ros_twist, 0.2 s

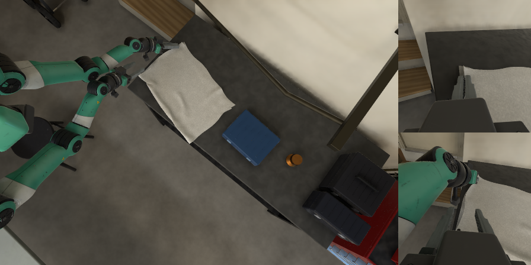R 323 382 117, 51 64 -58, 78 -62 0, 42. L 503 534 26, 77 27 -57, 47 -85 24, 2. Base. Camera 587 -144 1139, 0 19 -98, 100 -6 -1

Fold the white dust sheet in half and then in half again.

right_twist: {linear: {x: -0.001, y: 0.000, z: -0.030}, angular: {x: 0.00, y: 0.00, z: 0.00}}
right_gripper: {position: 0.042}
left_twist: {linear: {x: -0.001, y: 0.002, z: 0.003}, angular: {x: 0.00, y: 0.00, z: 0.00}}
left_gripper: {position: 0.000}
cmd_vel: {linear: {x: 0.000, y: 0.000}, angular: {z: 0.00}}
